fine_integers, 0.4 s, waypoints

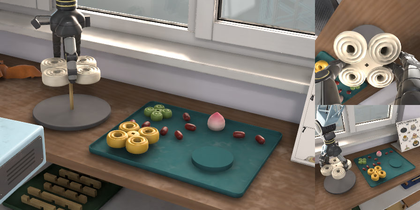R 732 145 157, 0 0 -100, 82 57 0, 116, tips 0 -73 176, 30 94 176, 0 66 178, -30 95 176. Camera -548 -597 716, 85 31 -42, 35 -94 2
73198,14455,15713,-14616,-27800,54,11625,0,-7323,17600,3034,9416,17646,0,6632,17830,-3034,9505,17555

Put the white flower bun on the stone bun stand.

73281,14563,14686,-14631,-27837,-79,10223,0,-6108,17780,3034,9466,17571,0,4639,17836,-3034,9466,17572
